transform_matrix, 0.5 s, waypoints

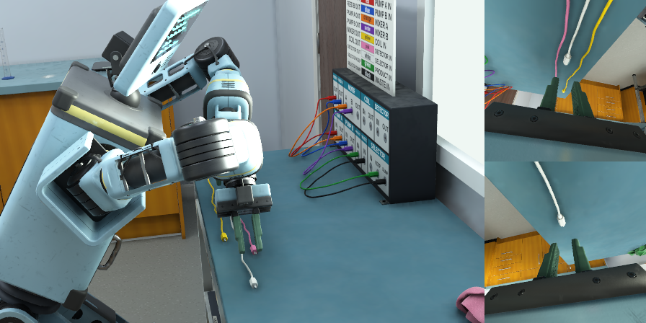R 364 -338 939, 1 -64 -76, 100 1 1, 24. L 359 60 941, -1 65 -76, -100 0 1, 24. Base. Camera 214 -1597 1540, 11 94 -32, 99 -13 -6
right matrix: -0.006 1.000 0.012 0.364 0.765 0.012 -0.644 -0.338 -0.644 0.006 -0.765 0.939; gripper: 0.024
left matrix: -0.008 -1.000 -0.008 0.359 -0.762 0.001 0.647 0.060 -0.647 0.012 -0.762 0.941; gripper: 0.024
base: 0.000 0.000 0.000

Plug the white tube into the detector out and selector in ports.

right matrix: -0.006 1.000 0.012 0.364 0.763 0.013 -0.646 -0.336 -0.647 0.005 -0.763 0.939
left matrix: -0.008 -1.000 -0.009 0.359 -0.764 0.001 0.645 0.062 -0.645 0.012 -0.764 0.941
base: 0.000 0.002 0.000
